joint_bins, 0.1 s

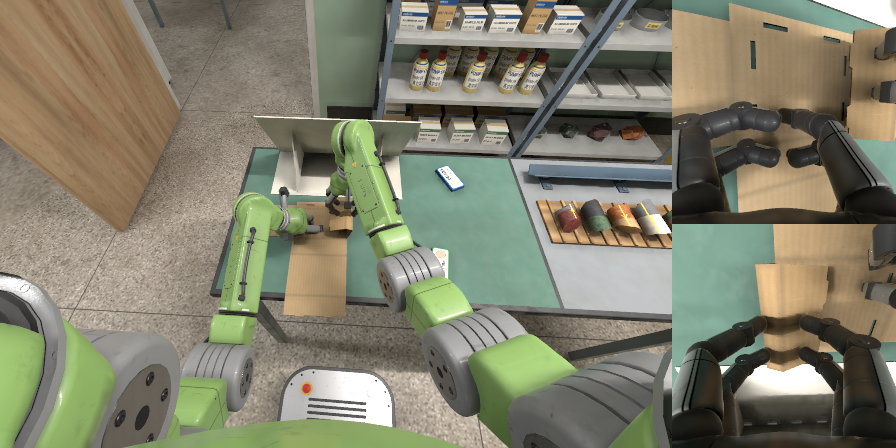R joints -22 31 15 61 132 134 60, 575 10 921, 1 4 -100, -4 100 4, 31, tips 18 -24 147, 18 23 146, -18 23 147, -18 -23 144. L joints 1 -23 51 74 49 -93 122, 527 115 876, 40 -34 -85, 1 -93 38, 0, tips 1 -1 147, 18 -11 108, -18 -11 108, -18 11 108. Torso joints 764. Base. Head 4 58. Camera 95 3 1597, 53 4 -85, 7 -100 0

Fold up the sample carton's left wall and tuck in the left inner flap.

125 130 127 125 124 127 130 41 128 130 127 128 125 127 128 125 127 128 131 127 128 128 128 128 128 128 128 0 127 128 128 128 128 128 128 128 128 128 128 128 128 128 128 128 128 128
